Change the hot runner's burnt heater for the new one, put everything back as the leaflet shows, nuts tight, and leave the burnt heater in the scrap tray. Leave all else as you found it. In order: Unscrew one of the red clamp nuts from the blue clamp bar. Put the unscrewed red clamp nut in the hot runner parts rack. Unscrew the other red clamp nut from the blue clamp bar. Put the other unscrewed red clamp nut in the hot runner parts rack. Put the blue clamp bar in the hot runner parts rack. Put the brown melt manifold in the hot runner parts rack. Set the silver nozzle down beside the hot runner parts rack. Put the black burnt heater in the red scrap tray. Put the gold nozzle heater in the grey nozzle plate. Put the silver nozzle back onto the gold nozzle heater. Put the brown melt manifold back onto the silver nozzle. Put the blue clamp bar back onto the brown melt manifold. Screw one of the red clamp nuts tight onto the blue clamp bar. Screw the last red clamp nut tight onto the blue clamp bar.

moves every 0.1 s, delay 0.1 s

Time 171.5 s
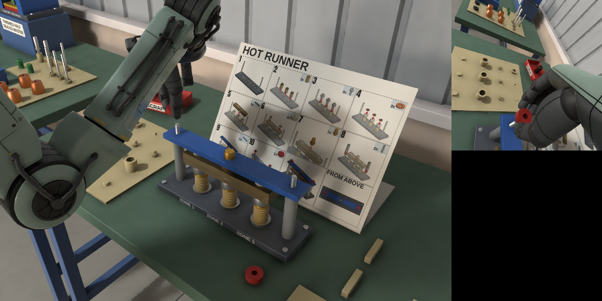C534 R471598442500600500465500594023t520534648i531576650m508577649r487551568e434586363

R502510501500495500500
R500508500500496500500
R500505500
hold
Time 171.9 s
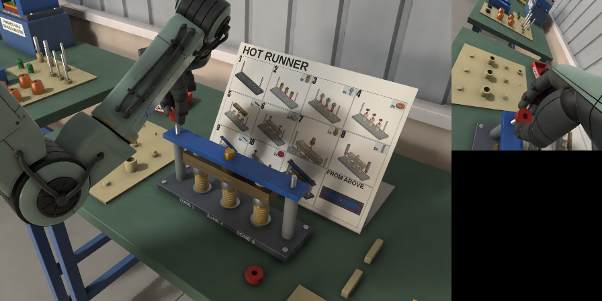C534 R471602443500600500457500590023t520534648i531576650m508577649r487551568e435585364

hold
hold
R498501500
R498503499
R498506499
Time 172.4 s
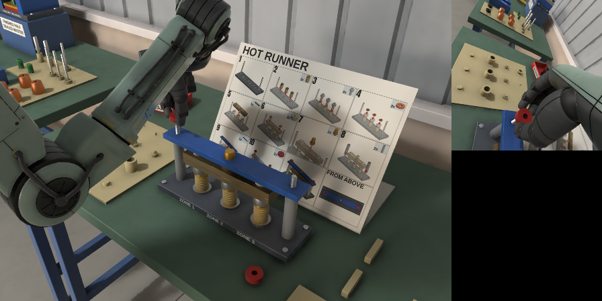C534 R471603443500600500457500590023t520534648i531576650m508577649r487551568e435585363

R499507499
R500505500500499500500
hold
hold
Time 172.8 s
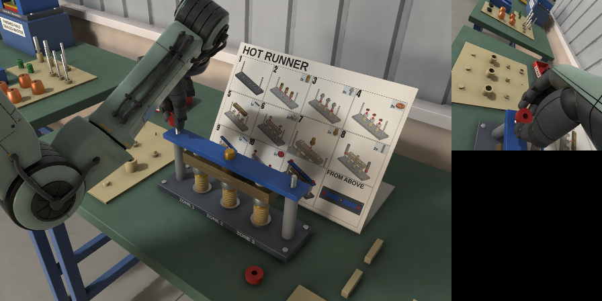C534 R471605442500600500457500590023t520534648i531576650m508576649r487551568e434586363

R501500501
R502498501
R501498501
hold
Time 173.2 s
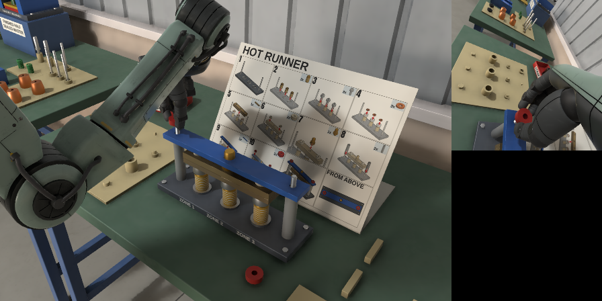C534 R471605443500600500456500590023t520534648i531576650m508576649r487551568e435585363

R500502500
R500505500
R500504500
hold
